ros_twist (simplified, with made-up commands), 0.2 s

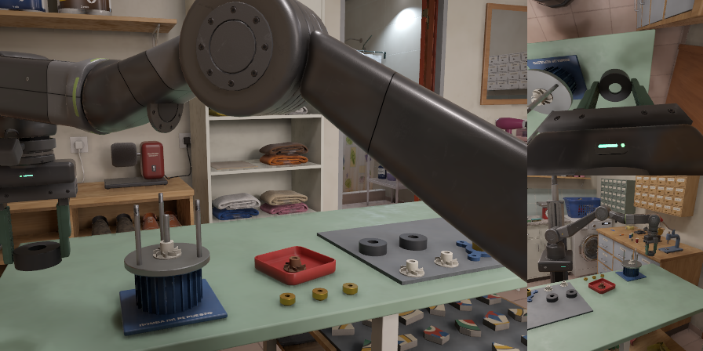R 411 666 128, 1 0 -100, -35 94 0, 57. Camera -165 350 318, 99 1 -16, 1 -100 -1

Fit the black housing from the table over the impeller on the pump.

twist: {linear: {x: -0.005, y: -0.005, z: 0.205}, angular: {x: 0.00, y: 0.00, z: 0.00}}
gripper: {position: 0.053}
